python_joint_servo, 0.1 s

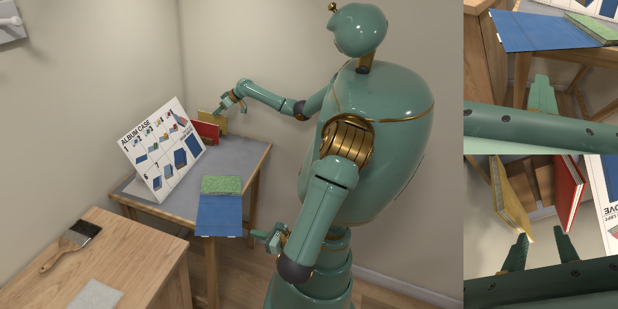R joints 34 23 -2 75 50 -75 20, 634 -382 996, 68 6 -73, 3 99 10, 40. L joints 15 36 -102 94 -43 -92 -31, 263 143 816, 94 -16 -31, -17 -99 1, 0. Torso joints 448. Base. Camera 83 887 1733, 28 -76 -59, -93 -36 1
right.servo_j([0.586, 0.405, -0.042, 1.304, 0.866, -1.305, 0.351])
right.gripper.move(0.040)
left.servo_j([0.260, 0.624, -1.772, 1.634, -0.754, -1.601, -0.544])
left.gripper.move(0.000)
torso.move(0.448)
base.move(0.000, 0.000, 0.000)

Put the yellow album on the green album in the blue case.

right.servo_j([0.658, 0.423, -0.080, 1.146, 0.802, -1.241, 0.272])
right.gripper.move(0.039)
